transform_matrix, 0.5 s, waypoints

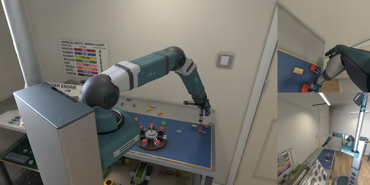R 757 -72 69, 3 -13 -99, 100 5 2, 72, tips 15 -12 123, 15 106 124, 6 43 74. Base. Camera -278 -458 794, 66 59 -47, 66 -75 -1
matrix: -0.047 0.998 0.028 0.757 0.991 0.050 -0.128 -0.072 -0.129 0.022 -0.991 0.069; gripper: 0.072; thumb: 0.015 -0.012 0.123; index: 0.015 0.106 0.124; middle: 0.006 0.043 0.074
base: 0.000 0.000 0.000

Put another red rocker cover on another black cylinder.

matrix: -0.077 0.996 0.033 0.757 0.986 0.081 -0.148 -0.072 -0.150 0.021 -0.988 0.058; gripper: 0.043; thumb: 0.015 0.008 0.119; index: 0.015 0.085 0.118
